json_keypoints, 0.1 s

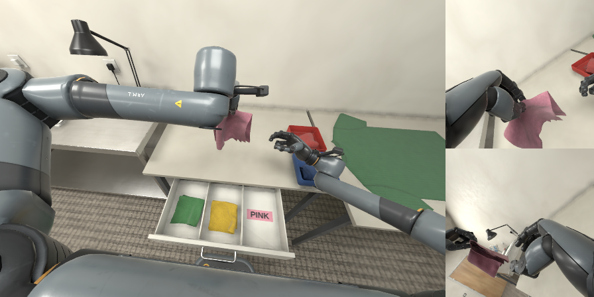R 537 -154 1055, -21 97 14, 98 21 1, 30, tips 17 24 123, 26 70 124, 6 70 124, -13 40 67. L 532 19 1190, 16 -8 -98, -99 -1 -16, 0, tips 19 -44 121, 25 -59 125, 6 -55 123, -14 -43 57. Base. Head 6 50. Camera 127 8 1484, 64 7 -77, 10 -99 0
{"right": {"points": [562.5, -270.4, 1038.0, 512.6, -159.7, 1054.4, 561.3, -149.0, 1054.7], "thumb": [17.1, 23.6, 123.5], "index": [25.6, 69.9, 124.4], "middle": [5.6, 70.0, 124.5], "ring": [-13.1, 40.5, 66.8]}, "left": {"points": [512.5, 28.4, 1308.6, 521.9, 18.9, 1188.9, 541.6, 19.1, 1192.1], "thumb": [18.6, -43.9, 120.9], "index": [24.6, -59.0, 124.7], "middle": [5.6, -54.9, 123.4], "ring": [-13.6, -43.1, 56.5]}, "base": [0.0, 0.0, 0.000], "head": [0.104, 0.874]}

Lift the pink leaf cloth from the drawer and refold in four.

{"right": {"points": [562.7, -262.0, 1035.1, 512.9, -151.8, 1054.8, 561.8, -141.0, 1054.8], "thumb": [17.2, 23.4, 123.5], "index": [25.5, 70.0, 124.4], "middle": [5.6, 70.1, 124.5], "ring": [-13.2, 40.5, 66.9]}, "left": {"points": [522.1, 36.5, 1321.3, 532.4, 27.0, 1201.7, 552.1, 27.0, 1205.1], "thumb": [20.8, -65.2, 110.5], "index": [23.7, -43.3, 118.5], "middle": [5.6, -44.0, 117.7], "ring": [-13.4, -42.3, 56.2]}, "base": [0.2, 0.0, 0.000]}
